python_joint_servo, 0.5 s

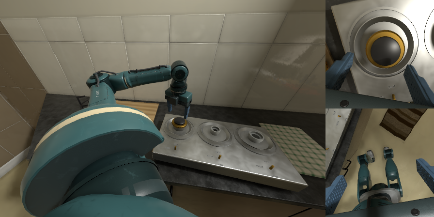R joints 140 21 -97 71 -48 114 -123, 403 -107 479, 0 0 -100, 0 -100 0, 110. L joints 75 90 -63 121 91 -97 53, 352 415 179, 10 5 -99, 39 -92 -1, 80. Torso joints 411. Base. Head 60 34. Camera 73 77 497, 41 72 -56, 87 -50 0
right.servo_j([2.442, 0.371, -1.698, 1.245, -0.831, 1.994, -2.154])
right.gripper.move(0.110)
left.servo_j([1.305, 1.577, -1.100, 2.110, 1.580, -1.685, 0.925])
left.gripper.move(0.080)
torso.move(0.411)
base.move(0.000, 0.000, 0.000)
head.move(1.051, 0.599)

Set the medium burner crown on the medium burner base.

right.servo_j([2.442, 0.371, -1.698, 1.247, -0.832, 1.993, -2.153])
left.servo_j([1.335, 2.029, -1.256, 2.236, 1.620, -1.494, 0.783])
